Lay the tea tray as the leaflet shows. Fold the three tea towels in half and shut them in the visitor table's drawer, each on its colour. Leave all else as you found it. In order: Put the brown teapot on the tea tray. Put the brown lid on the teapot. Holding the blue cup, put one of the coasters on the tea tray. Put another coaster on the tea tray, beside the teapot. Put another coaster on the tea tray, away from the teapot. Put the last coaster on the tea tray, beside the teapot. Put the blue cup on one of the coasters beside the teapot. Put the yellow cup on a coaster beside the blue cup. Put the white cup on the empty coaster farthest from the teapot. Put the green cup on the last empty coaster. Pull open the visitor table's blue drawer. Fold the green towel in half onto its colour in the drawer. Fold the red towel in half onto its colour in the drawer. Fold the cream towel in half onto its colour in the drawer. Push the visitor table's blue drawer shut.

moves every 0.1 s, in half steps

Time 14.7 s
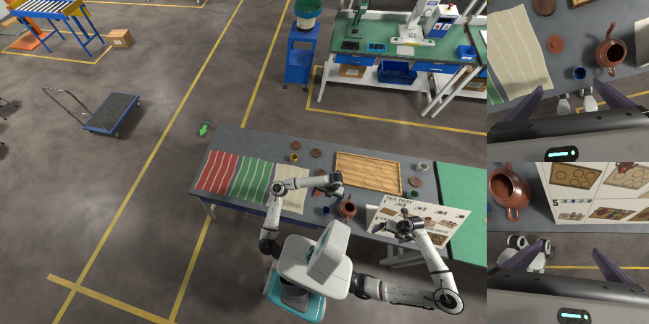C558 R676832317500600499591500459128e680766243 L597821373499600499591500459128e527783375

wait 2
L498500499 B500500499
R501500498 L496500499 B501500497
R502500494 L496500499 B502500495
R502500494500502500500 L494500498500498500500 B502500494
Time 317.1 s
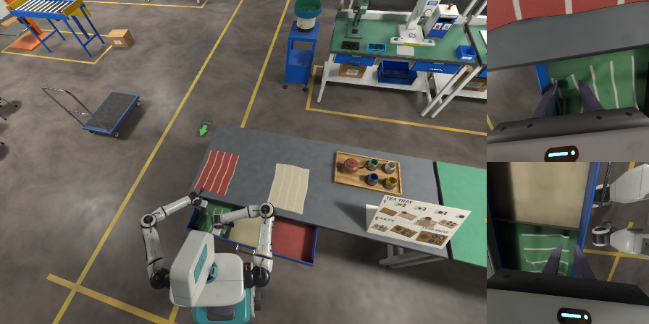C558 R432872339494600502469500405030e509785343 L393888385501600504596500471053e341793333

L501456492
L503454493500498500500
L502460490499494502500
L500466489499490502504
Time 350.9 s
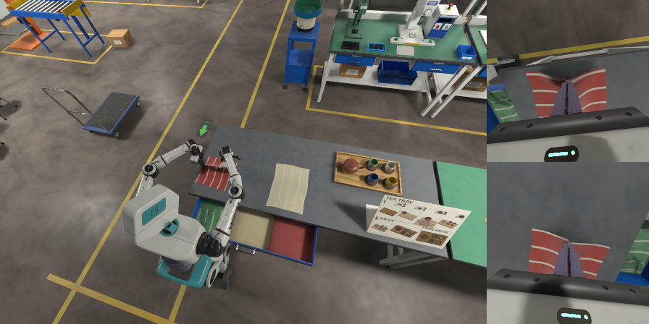C558 R444851444494600502473500404003e467785371 L393852459506600498527500596003e332782412

R501488496 L497490497
L496494499
hold
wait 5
R502500501500500500497
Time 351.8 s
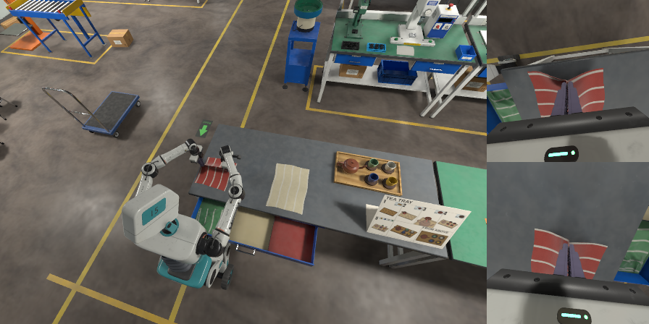C558 R444850444494600501473500404003e467784371 L393851459506600498527500596003e332781411

hold
hold
R503502499
hold
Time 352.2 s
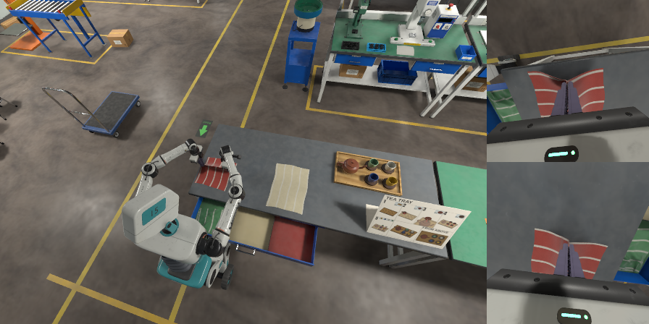C558 R444850444494600501473500404003e467784371 L393851459506600498527500596003e332781411

hold
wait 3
R500496500 L497496501
R500488500 L498490499
R500478500 L498480499
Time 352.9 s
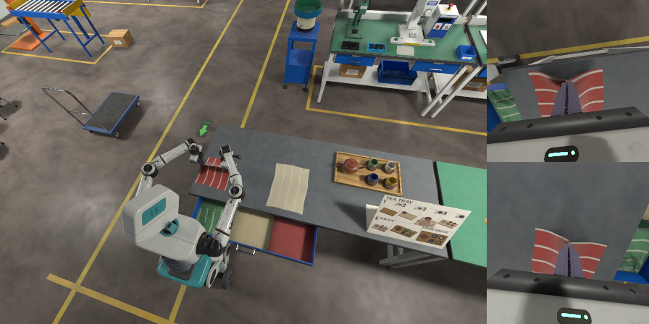C558 R444849444494600501473500404003e467784371 L392850459506600498527500596003e332780411

R503470499 L499472497
R501468496 L500466496
R500466496 L500464494
R500464496 L500464496
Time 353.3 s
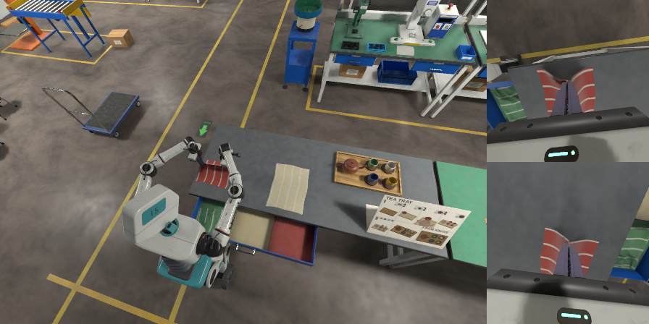C558 R444842444494600502473500404003e467780371 L392843458506600498527500596003e331777411

R500462496 L499464497
R500462496 L498462495
R499462493 L495462491
R497462490 L496462490
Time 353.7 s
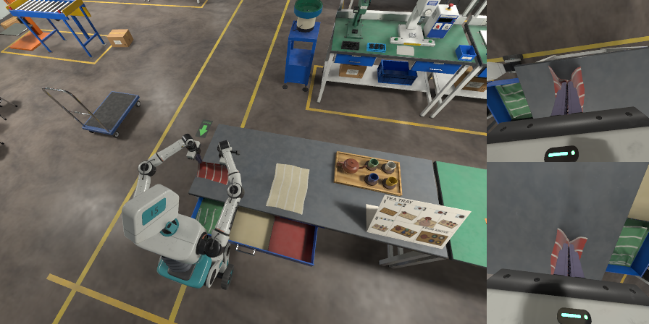C558 R443834443494600501473500404003e467776370 L392835457506600498527500596003e331773410

R498464488 L496462490
R498468484 L495464485
R495470481 L494468483
R493474474 L494474478
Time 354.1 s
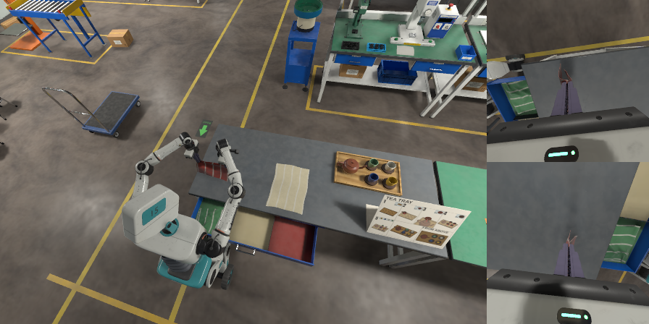C558 R442826439494600502473500404003e469772368 L391826453506600499527500596003e329769409

R493478469 L491480473
R492482467 L491482468
R490484466 L491484468
R491484468 L493486469
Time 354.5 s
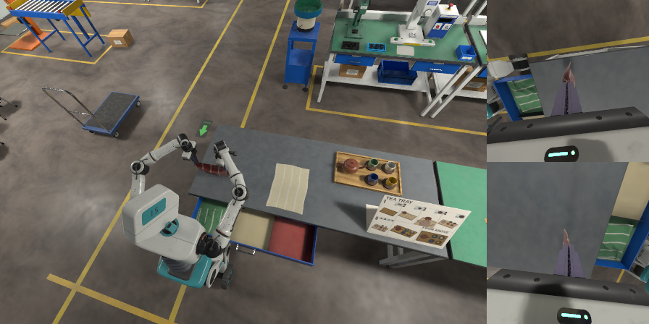C558 R441822432494600502473500404003e475770364 L390822447506600499527500596003e323766408

R492486471 L494486472e483484493
R494490478 L496490479
R496494488 L498494488
R497498497 L500498494
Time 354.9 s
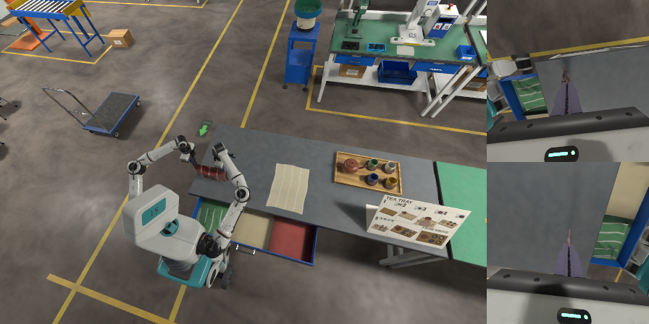C558 R439820427494600502473500404003e478768362 L389820442506600498527500596003e320763407

L501500498
hold
hold
hold
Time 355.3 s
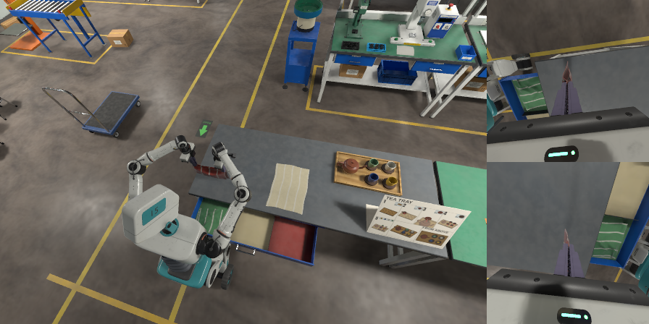C558 R439820427494600501473500404003e477768362 L389820442506600498527500596003e320763407

hold
hold
hold
hold
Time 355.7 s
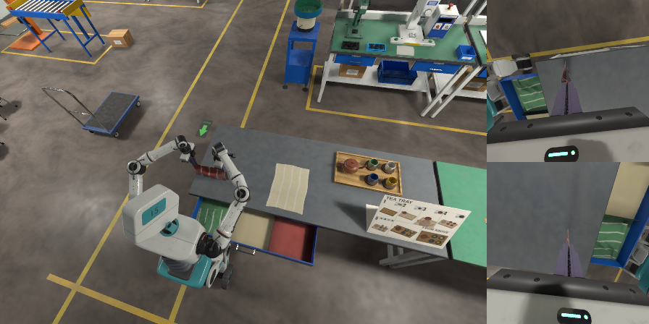C558 R439820427494600501473500404003e477768362 L389820442506600498527500596003e320763407

hold
hold
hold
hold
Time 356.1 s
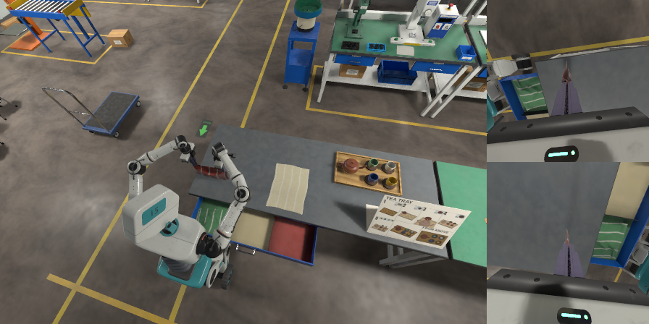C558 R439820427494600501473500404003e477768362 L389820442506600498527500596003e320763407

hold
hold
hold
hold
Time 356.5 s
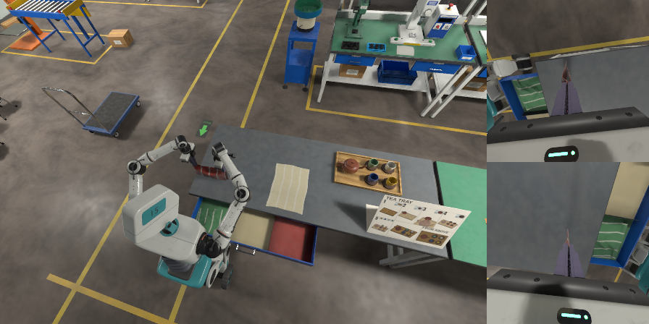C558 R439820427494600501473500404003e477768362 L389820442506600498527500596003e320763407

hold
hold
hold
B500500501
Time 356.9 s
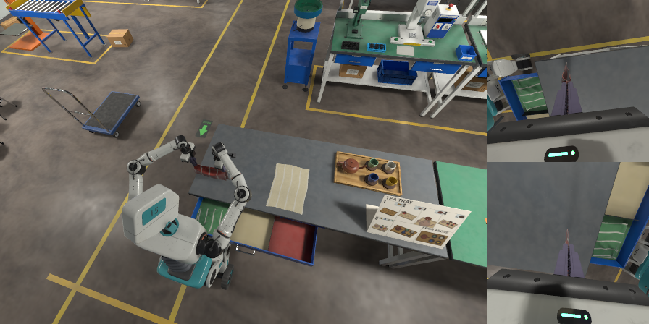C558 R439820427494600501473500404003e477768362 L389820442506600498527500596003e320763407

B499500505
B497500511
B495500518
B493500525
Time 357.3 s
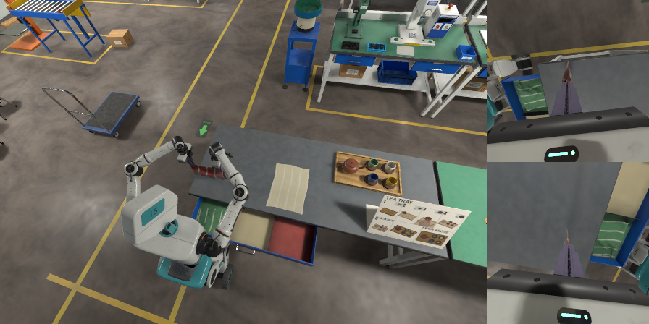C558 R433820428494600501477500403003e475768364 L382820441506600499523500597003e317763404

L498500499 B492500531
R498500499 B490500537
B489499542
L498498499 B487499548
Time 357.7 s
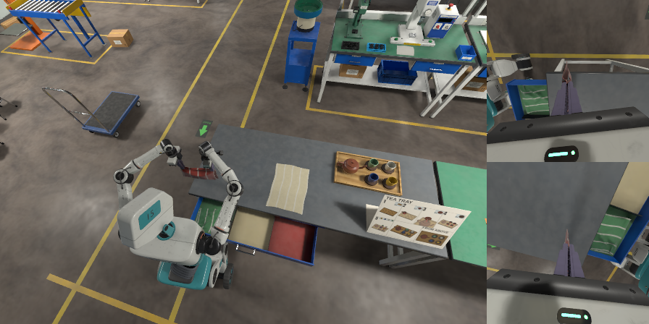C558 R417820430494600500489500401003e467768371 L365820436506600499511500599003e305763393

B486499553
R497498501 B485499558
L498500499 B484499563
R500500500 B482499567
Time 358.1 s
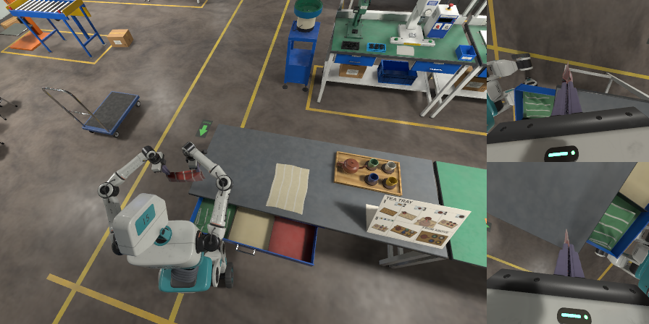C558 R391820428494600499508499400003e452768379 L339820425506600500492500600003e289763372

B481499571
B481499574
R500500500 B480499577
B479499579
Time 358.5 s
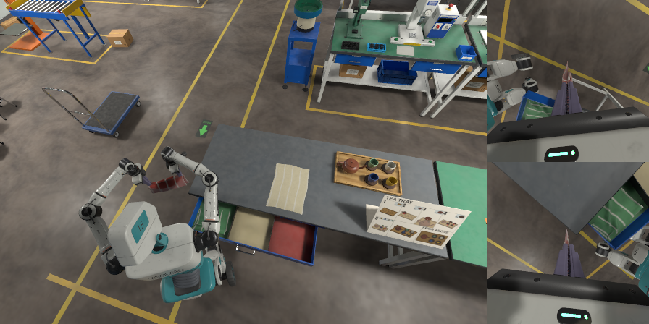C558 R361820420495600498531499405003e432768386 L311820404506600502469500595003e274763341

B479498580
B479498581
L500500500 B478498582
B478498583
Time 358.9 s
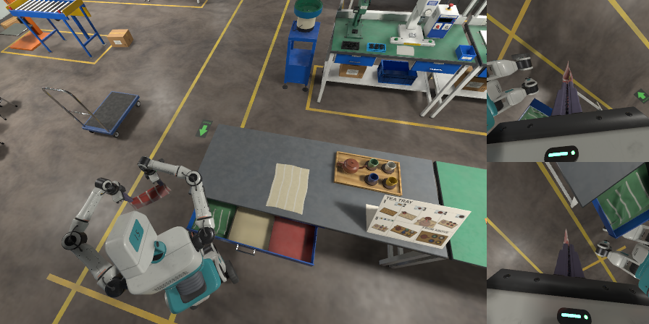C558 R331820402495600496554499416003e408768387 L286820374505600503446500584003e267763305

B478499582
B479499581
R500500500 B479498579
B480498578
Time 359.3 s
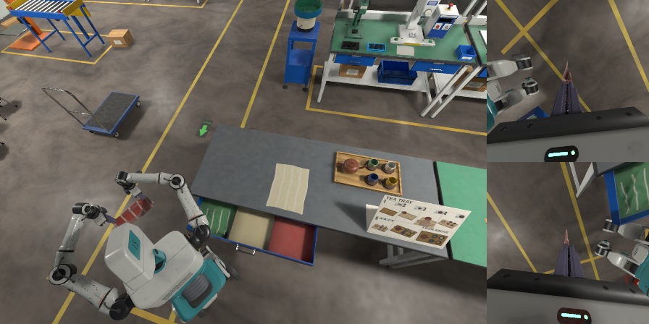C558 R307820378496600495573499432003e385768383 L271820340504600505427500568003e269763268

B481499575
B481499572
B482499569
B483499565
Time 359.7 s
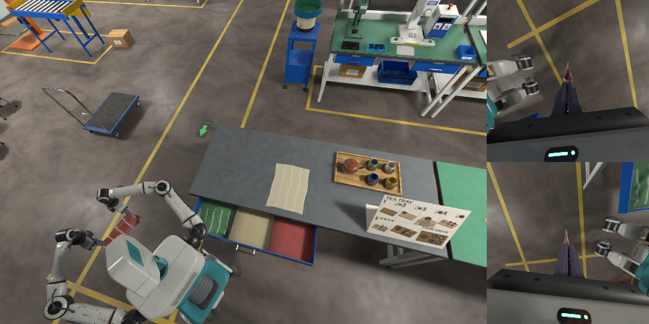C558 R291820353497600495586499449003e365768374 L264820308503600506414500551003e279763236

B484499560
L499500502 B485499555
R501500503 B487499550
B488500545
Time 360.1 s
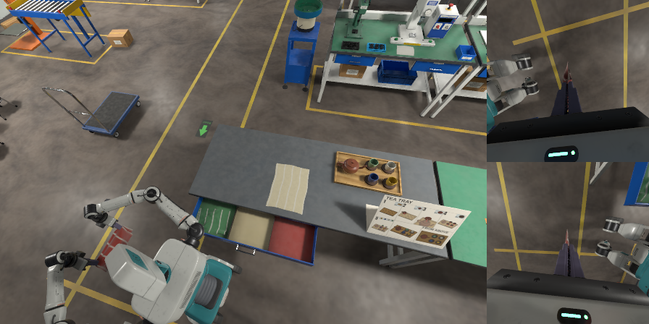C558 R283820332498600494593500464003e352768365 L264820283502600506407500536003e291763214

B490500540
L500500500 B491500534
B493500527
R501500503 B494500521
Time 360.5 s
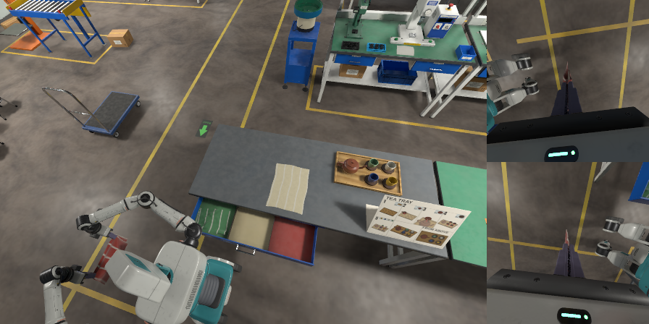C558 R280820319499600494597500474003e345768358 L266820268502600506404500526003e300763201

B496500514
R501500503 L501500503 B498500508
B498500502
B492500500
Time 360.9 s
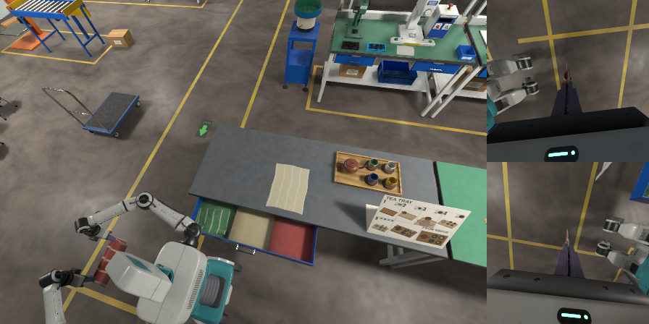C558 R280820316499600494597500476003e344768356 L267820265502600506403500524003e303763198

B482500500
R503496499502500501500 B472500501
B462500500
B454500500
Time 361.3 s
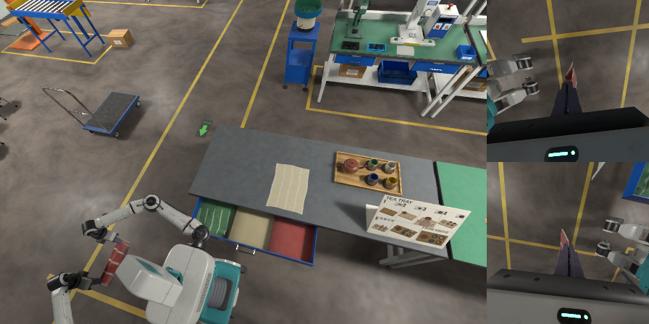C558 R293820312499600495597500476003e355768353 L280820262502600506403500524003e314763195

B448500501
B442500501
B438500500
B435500500
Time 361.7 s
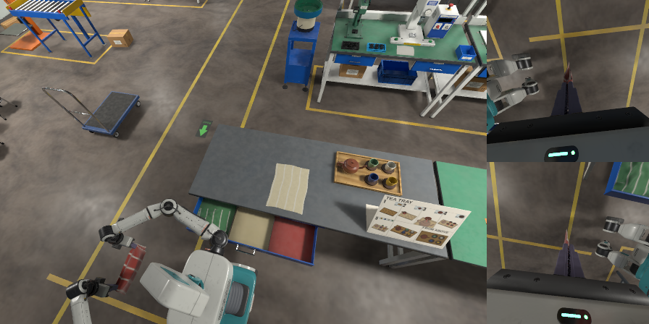C558 R318819305499600495597500476003e379768346 L305820254502600506403500524003e339763188

B434499501
B434499501
B436500501
B440501501
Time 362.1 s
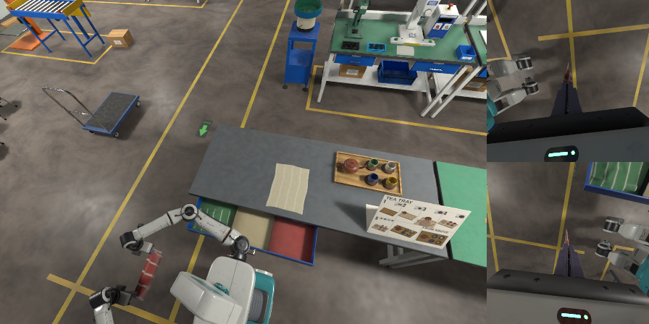C558 R347819297499600495597500476003e407768338 L334820246501600506403500524003e367763180

B444500500
R500502500 B450500500
B457500500
B466500501
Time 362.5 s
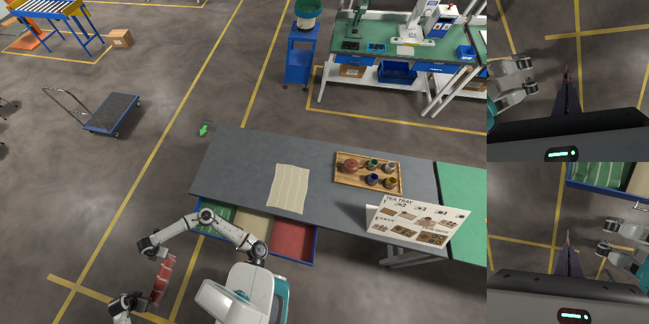C558 R367819291498600495597500476003e429768332 L354820240501600506403500524003e389763174

B475500501
B485500500
B494500499
B499500496
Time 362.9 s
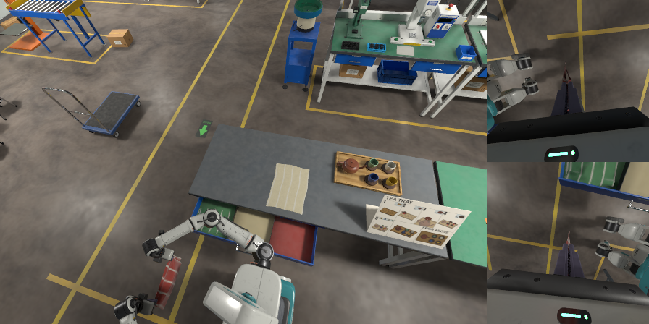C558 R373819290499600495597500476003e437768330 L360820239501600506403500524003e397763172

B500500491
L500500500 B500500484
B499500477
L499500502 B499500470
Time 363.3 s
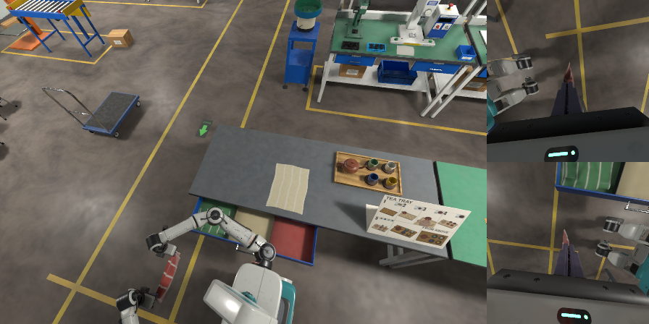C558 R376820297499600495596500471003e441768333 L360820247502600506404500529003e394763177

R501500503 B498500464
B498500459
B499500453
L500500500 B499500447
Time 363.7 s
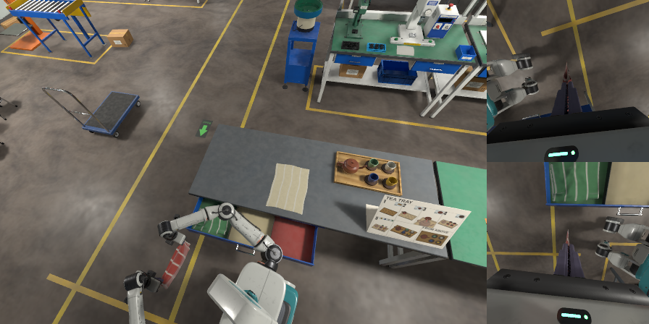C558 R387820312498600495591500458003e455768339 L364820265503600506409500542003e388763190

R499500502 B498500442
B498500438
L502498501 B498500434
R502500501 B498500430
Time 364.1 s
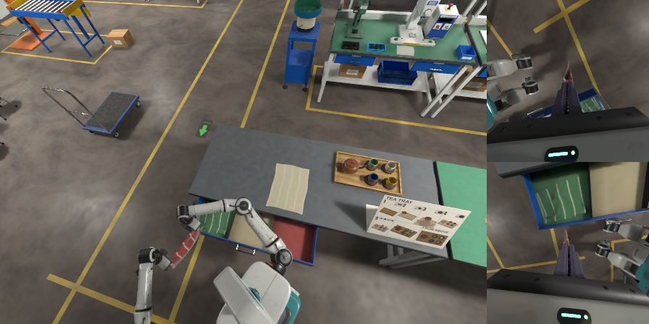C558 R405820332497600495581500441003e477768345 L374820291504600505419500559003e383763211

B498500426
B498500424
L500500500 B498500422
B498500420
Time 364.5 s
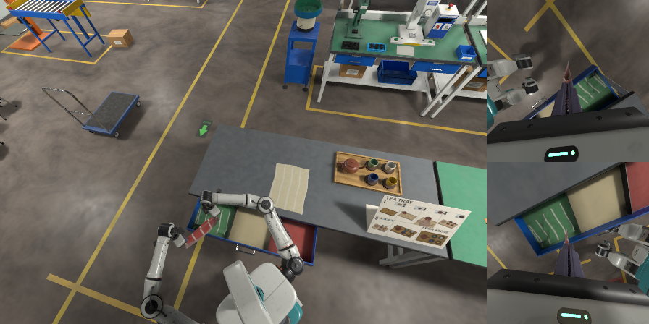C558 R433820351496600496564500423003e505768346 L392820318505600504436500577003e382763238

B498501418
B498501417
B497500418
B497500418
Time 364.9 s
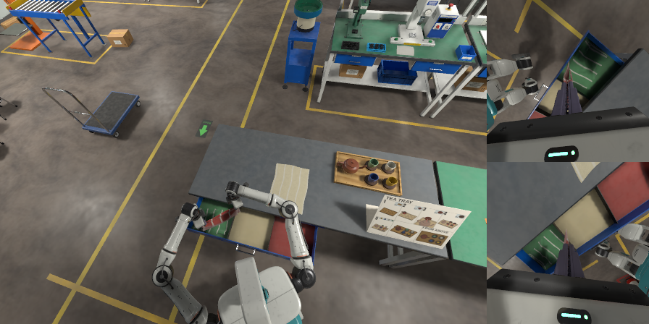C558 R466820362495600497543500410003e535768340 L419820341506600502457500590003e389763267

R502500501 B498500419
B498500421
B498500423
B498500425
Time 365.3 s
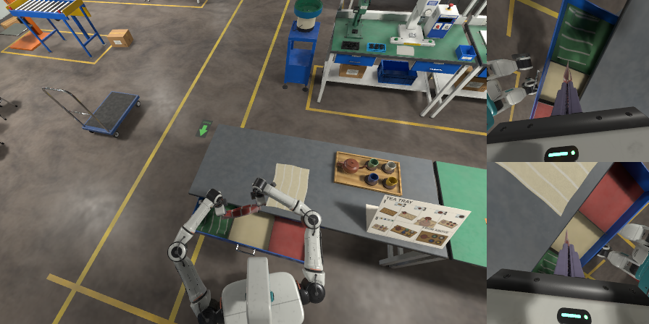C558 R500820366494600499519500402003e561768327 L448820356506600501481500598003e401763292

B498500429
B498500433
B498500436
B499500440
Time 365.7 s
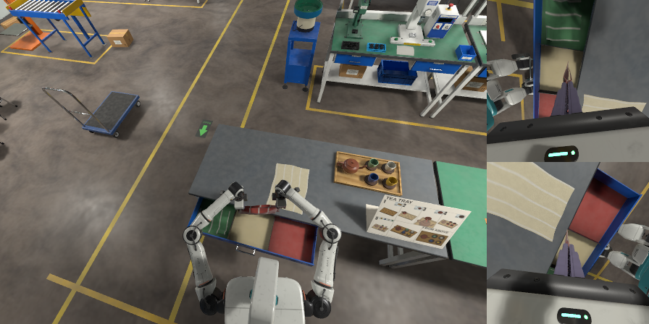C558 R528820362494600500499500400003e580768310 L476820363506600500501500600003e417763310

B499500445
R497500501 B499500451
L498500499 B498500457
B499500463
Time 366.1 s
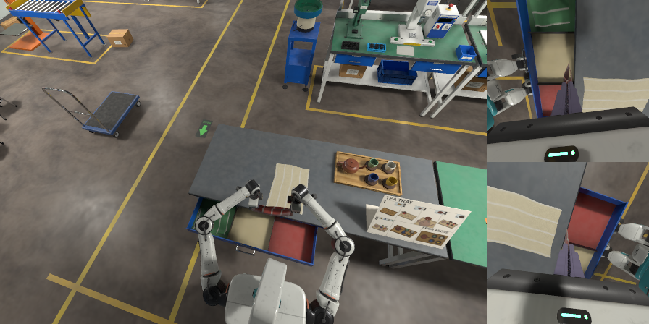C558 R547820356494600501484500401003e592768296 L496820364506600499516500599003e431763321

B499500469
L499500502 B499500475
L497500501 B499500481
B500500488
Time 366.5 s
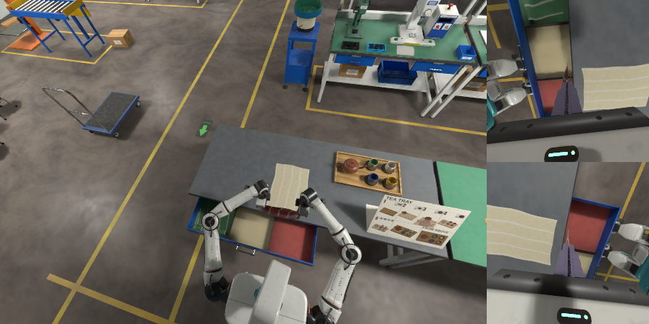C558 R556820351494600501477500403003e597768288 L505820364506600499523500597003e438763326

R497500501 B500500494
hold
L498500499
hold
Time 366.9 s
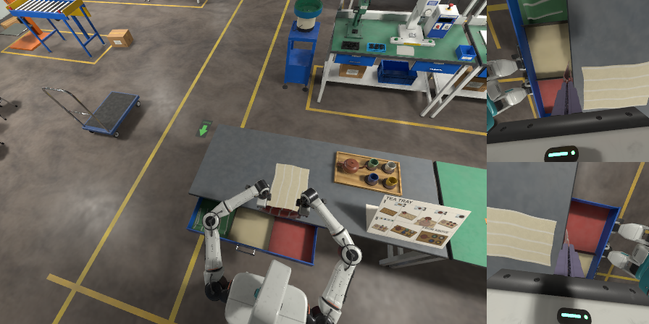C558 R557820351495600501477500403003e597768287 L506820364506600498523500597003e439763327

hold
hold
hold
hold
R504502500 L504502500
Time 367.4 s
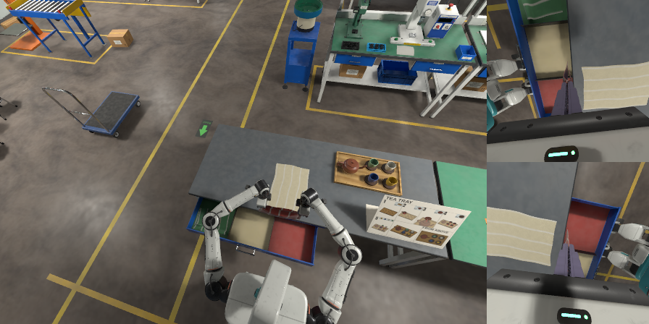C558 R557820351495600501477500403003e597768287 L506820364506600498523500597003e439763327

R510502497500502500500 L510504497500502500500
R517504494 L519506497
R523506490500502500500 L525506497500504500500
R530508490500504500500 L529504497
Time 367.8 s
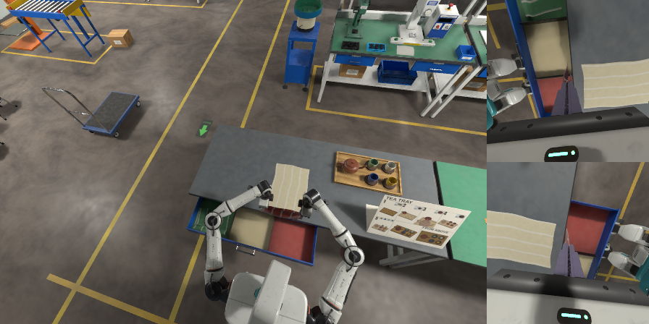C558 R560820350495600502476500403003e600769286 L509821363506600498525500597003e442764327

R532508491500504500500 L532504496500504500500
R532508489500504500500 L532506496500504500500
R534510486498504499500 L531506493502504501500
R532510485498504499500 L531508493503506499500
